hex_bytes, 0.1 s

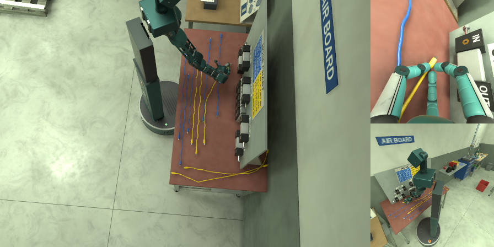R 398 2099 1143, 56 52 64, 82 -43 -37, 10, tips 0 -14 151, 11 7 151, -11 6 151. Base. Camera 2122, 3 95 30, 100 -3 0

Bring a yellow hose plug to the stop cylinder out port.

7FE7FB7FB8217EC80AF7A8008337E97B37D77D884E7D77D8800800800
